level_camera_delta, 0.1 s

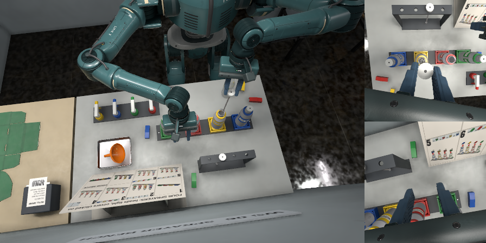R -14 773 215, 4 95 -30, -99 0 -13, 40. L 157 648 343, -4 95 -31, -99 0 13, 25. Base. Camera 1021, -1 94 34, 100 1 0

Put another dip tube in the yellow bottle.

R500500500 L499505505500500500496 B500500500
